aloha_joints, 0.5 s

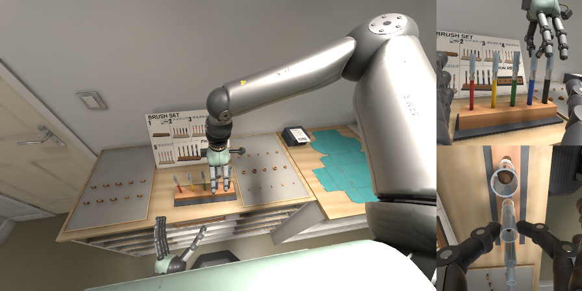R joints 115 19 -116 115 -62 15 4, 440 -48 204, -1 4 -100, -100 -1 1, 14, tips 0 -17 144, 23 78 145, 0 15 146, -23 82 144. L joints -61 -8 2 119 -40 45 67, 268 94 164, 90 -32 31, -33 -94 0, 126, tips 0 76 145, 23 -74 147, 0 -74 147, -23 -74 147. Torso joints 838. Base. Head -8 48. Camera 130 -11 703, 66 -9 -74, -14 -99 0
[-1.070, -0.145, 0.037, 2.073, -0.693, 0.780, 1.169, 1.00, 0.000, 0.076, 0.145, 0.023, -0.074, 0.147, 0.000, -0.074, 0.147, -0.023, -0.074, 0.147, 2.003, 0.324, -2.018, 2.009, -1.085, 0.257, 0.075, 0.11, 0.000, -0.017, 0.144, 0.023, 0.078, 0.145, 0.000, 0.015, 0.146, -0.023, 0.082, 0.144, 0.838, 0.000, 0.000, 0.000, -0.140, 0.839]

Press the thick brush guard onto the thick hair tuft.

[-1.069, -0.146, 0.037, 2.074, -0.692, 0.778, 1.170, 1.00, 0.000, 0.076, 0.145, 0.023, -0.074, 0.147, 0.000, -0.073, 0.147, -0.023, -0.073, 0.147, 1.993, 0.321, -2.023, 2.003, -1.081, 0.248, 0.071, 0.00, 0.000, -0.011, 0.142, 0.023, 0.078, 0.145, 0.000, 0.004, 0.142, -0.023, 0.082, 0.144, 0.837, 0.000, 0.000, 0.000, -0.140, 0.839]
